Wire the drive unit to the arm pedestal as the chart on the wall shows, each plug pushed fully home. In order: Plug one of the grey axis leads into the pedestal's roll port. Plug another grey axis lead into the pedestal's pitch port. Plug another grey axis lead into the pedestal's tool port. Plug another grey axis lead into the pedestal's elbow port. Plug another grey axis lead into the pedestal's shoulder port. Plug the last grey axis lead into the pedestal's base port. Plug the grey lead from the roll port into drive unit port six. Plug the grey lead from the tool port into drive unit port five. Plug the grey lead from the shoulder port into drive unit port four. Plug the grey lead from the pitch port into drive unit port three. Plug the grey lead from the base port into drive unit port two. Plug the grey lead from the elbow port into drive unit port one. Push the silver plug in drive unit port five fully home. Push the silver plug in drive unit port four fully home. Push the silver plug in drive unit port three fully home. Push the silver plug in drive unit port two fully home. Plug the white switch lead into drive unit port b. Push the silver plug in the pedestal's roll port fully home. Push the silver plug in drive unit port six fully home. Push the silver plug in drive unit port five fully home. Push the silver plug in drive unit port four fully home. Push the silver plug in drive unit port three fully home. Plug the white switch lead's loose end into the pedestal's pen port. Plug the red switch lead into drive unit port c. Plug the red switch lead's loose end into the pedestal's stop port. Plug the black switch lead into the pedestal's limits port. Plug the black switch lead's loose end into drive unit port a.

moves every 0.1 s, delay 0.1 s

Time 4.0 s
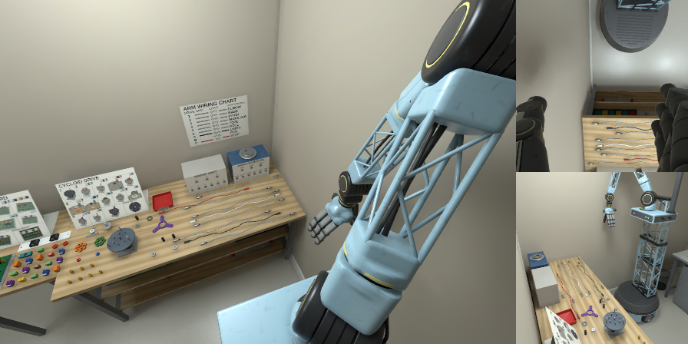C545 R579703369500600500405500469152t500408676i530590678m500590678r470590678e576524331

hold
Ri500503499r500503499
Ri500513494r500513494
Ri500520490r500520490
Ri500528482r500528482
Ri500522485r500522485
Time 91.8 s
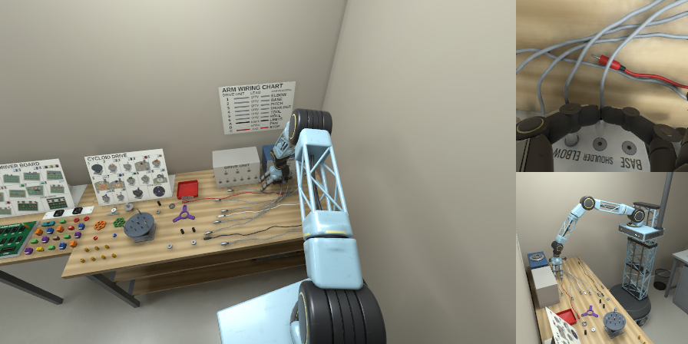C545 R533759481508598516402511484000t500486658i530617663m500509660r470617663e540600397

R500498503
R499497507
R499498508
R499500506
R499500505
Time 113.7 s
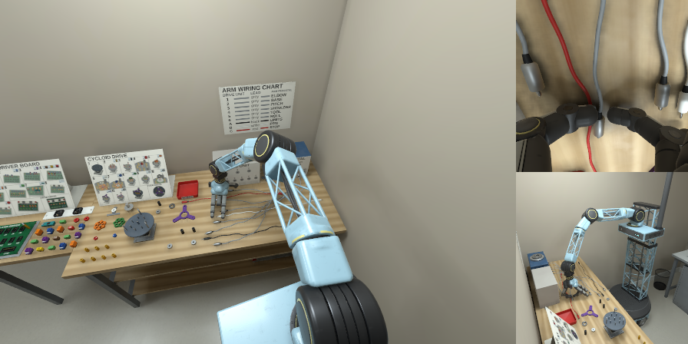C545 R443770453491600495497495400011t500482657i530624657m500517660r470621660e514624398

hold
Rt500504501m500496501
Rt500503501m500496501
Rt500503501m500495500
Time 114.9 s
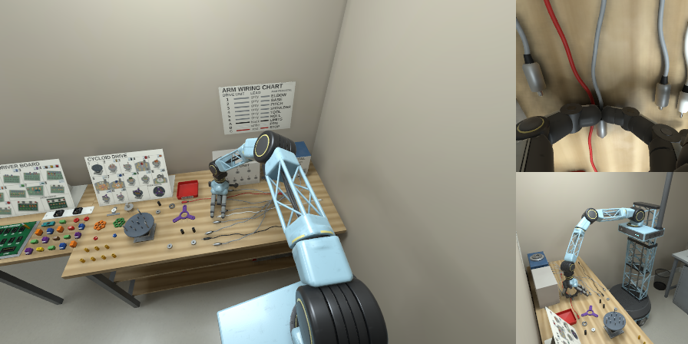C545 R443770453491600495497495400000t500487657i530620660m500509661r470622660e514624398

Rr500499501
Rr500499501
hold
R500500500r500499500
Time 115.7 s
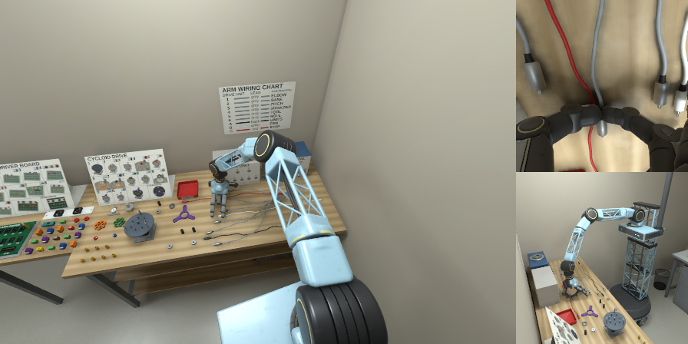C546 R443768453491599495497495400000t500487658i530618663m500509661r470617662e515622398

R500485500
R500490500
hold
hold
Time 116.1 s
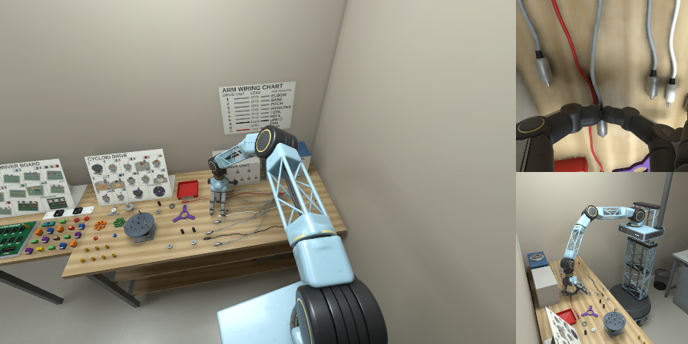C545 R443763453491600495497495400000t500487658i530618663m500509661r470617663e515618398

R501498500500501500500
R507490499500505500500
R514481499500510500500
R520478500501514501500
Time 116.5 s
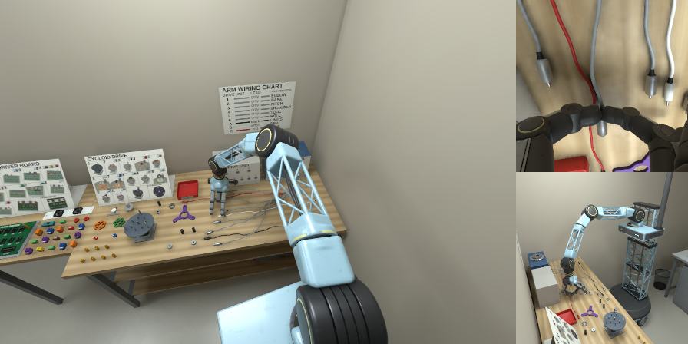C546 R444762453491600495495495400000t500487658i530618663m500509661r470617663e516617398

R523481499501517501500
R526487499501519500500
R529491499500520500500
R529495499500520501500
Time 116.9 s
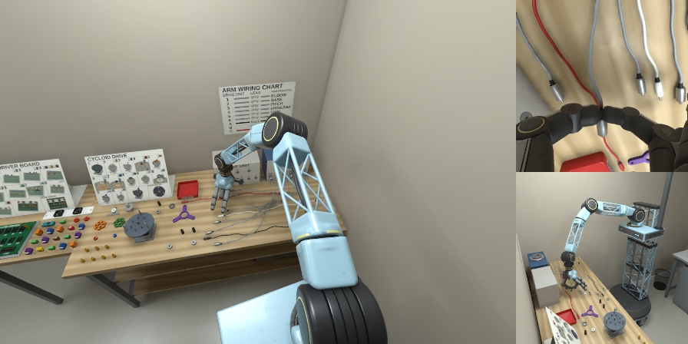C545 R453755453490599499472496404000t500487658i530618663m500509661r470617663e521604397

R530497499500520501500
R530498499501519500500
R530498499501519500500
R530499499501519500500
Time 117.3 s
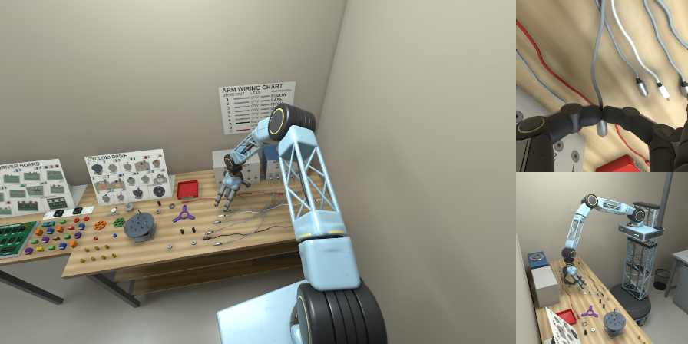C546 R465753453489599503446497416000t500487658i530618663m500509661r470617663e526596395

R531500499500519500500
R530501499500519500500
R529501499501520500500
R530501500501520500500
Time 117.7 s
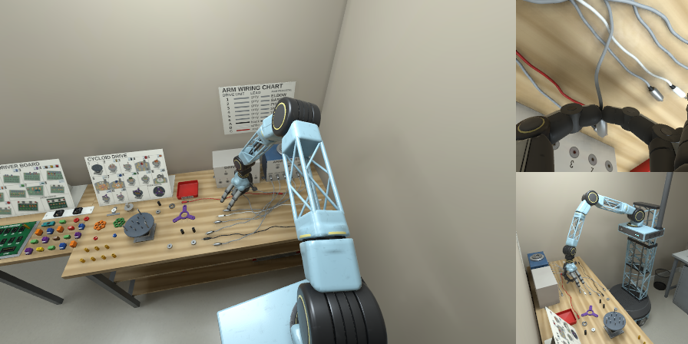C545 R477753453490599507425497434000t500487658i530618663m500509661r470617663e528590394

R530501501501519500500
R530502502501519500500
R529503502501519500500
R528502506501520501500
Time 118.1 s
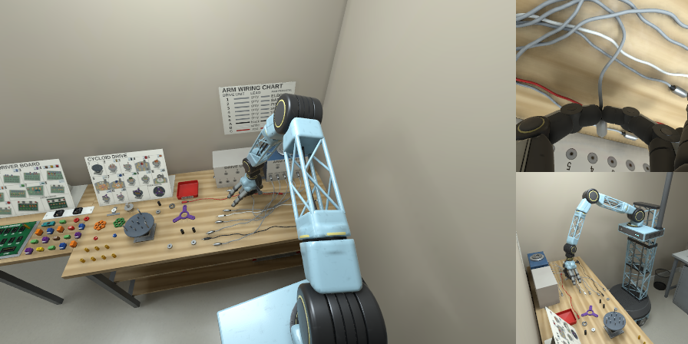C546 R491754453492599512408497460000t500487658i530618663m500509661r470617663e528586392

R527504509501519500500
R520508519501516500500
R510511527501511500500
R503511534501506500500
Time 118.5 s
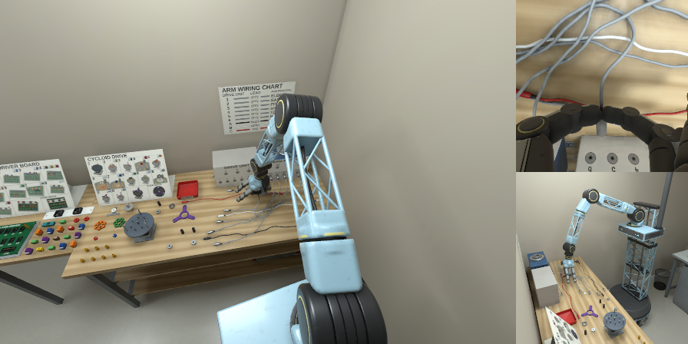C545 R499755457494599514402497482000t500487658i530618663m500509661r470617663e528587393

R498509533500502500500
R495504528
R496501521
R498500511
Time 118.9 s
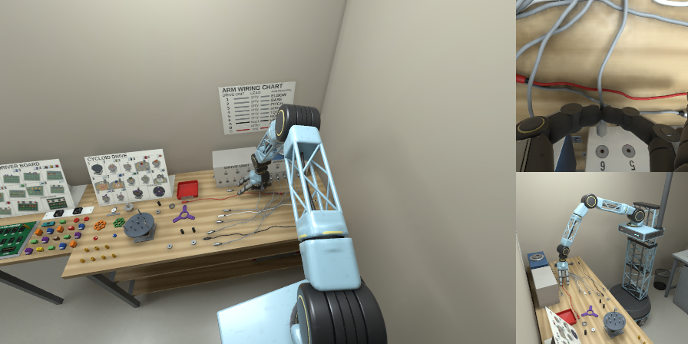C546 R500759471495599514401497487000t500487658i530618663m500509661r470617663e530598396

hold
hold
hold
R500499503
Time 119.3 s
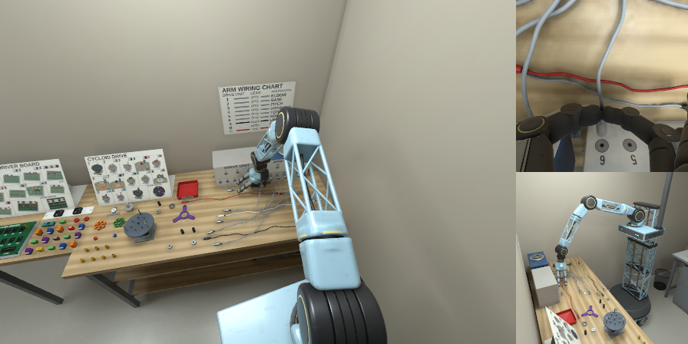C545 R499759473495599515401497487000t500487658i530618663m500509661r470617663e530599396

R500498506500499500500
R499498508
R500499507500499501500
R499500507
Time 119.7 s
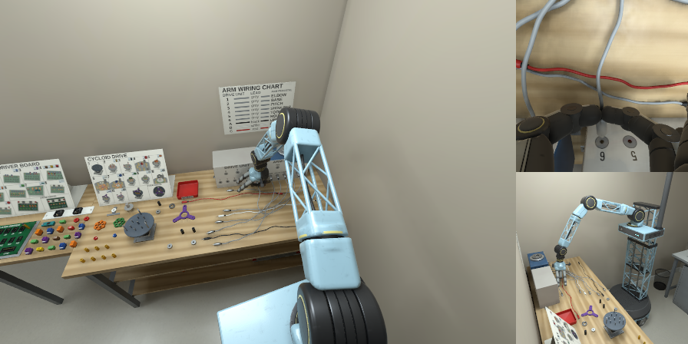C545 R499759475495599515401497486000t500487658i530618663m500509661r470617663e531600397

R500500506
R498500505
R499499505
hold
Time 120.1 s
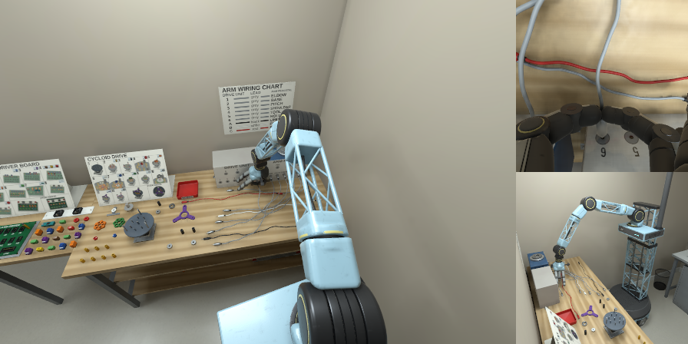C546 R499759477494599515401496486000t500487658i530618663m500509661r470617663e531602397

R500499502
hold
hold
R498498502502498500500
R497497503503497500500
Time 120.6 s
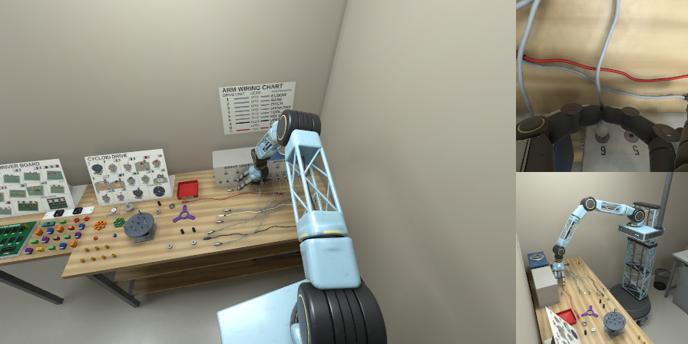C545 R499759478494599515401496486000t500487658i530618663m500509661r470617663e531602397

R497496504504497500500
R497496506504497500500
R497497507503497501500t500505498i500498501m500493496r500499501
R497497509502498501500t500505497m500492495r500498502
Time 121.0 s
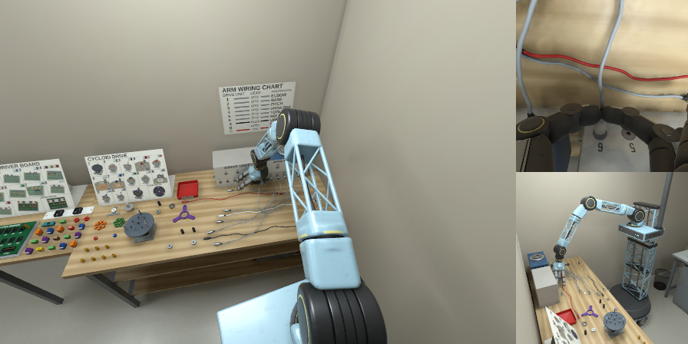C545 R498758479493598519402497481000t500486658i530617663m500509661r470617663e531600397

R497498510t500506497i500498502
R497498510i500498501m500491494r500497502
R497498508t500507496i500497502m500490494r500497502
Ri500499500m500489494
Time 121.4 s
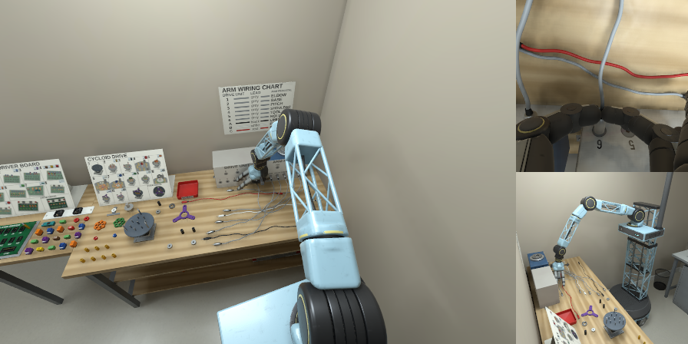C545 R498758480493598519402496480000t500487658i530616665m500509661r470615664e531601397

Rt500508496i500498501m500488493r500498502
Rr500498502
Rt500509495i500497502m500487492r500497502
R498498506t500507496i500500501m500489493r500499500
R499499502t500501497i500505497m500497496r500506496
